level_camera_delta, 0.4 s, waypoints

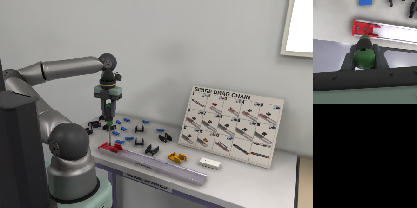R -197 417 1073, -1 100 0, 96 1 -29, 32. Base. Camera 603, 1 32 95, 100 -2 0

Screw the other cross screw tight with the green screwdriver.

R499499500500417499491 B500500500
